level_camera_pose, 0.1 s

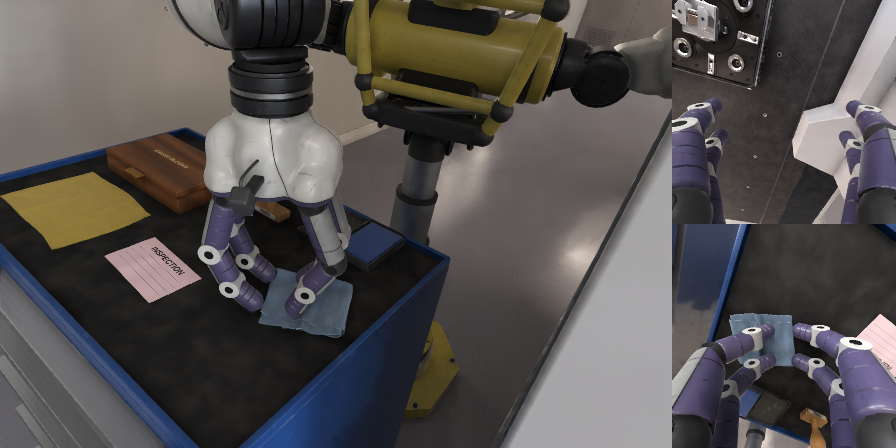R -33 391 456, 7 100 -1, -98 7 16, 28, tips 29 -27 234, 29 27 234, -29 27 234, -29 -27 235. L 902 283 401, 0 100 0, -91 0 41, 202, tips 29 117 235, 29 -117 234, -29 -117 234, -29 117 234. Camera 417, 6 54 84, 99 -10 0
R492598364507600499402507516028t500500500i500500500m500500500r500500500 L725571350500600500409500541202t500500500i500500500m500500500r500500500

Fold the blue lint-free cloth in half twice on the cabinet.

R494598364508600497405508531028
